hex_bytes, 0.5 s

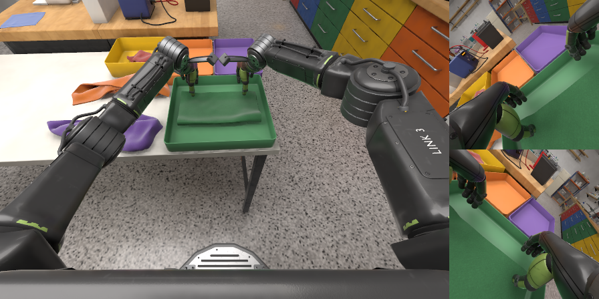R 68 457 614, -1 100 5, -17 -5 98, 52, tips 15 12 125, 21 79 126, 4 79 126, -12 80 122, -28 82 109. L -116 458 607, 0 100 5, -2 5 -100, 51, tips 15 -13 125, 21 -79 126, 4 -80 125, -13 -80 121, -28 -81 109. Base. Head 0 55. Camera 513, 0 82 57, 100 0 0

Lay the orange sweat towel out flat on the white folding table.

7EE7CF56E73D7F97FA79C8008008008008008008008008008008008008008008007DF8225568CD8017FE797800800800800800800800800800800800800800800800800800800800800
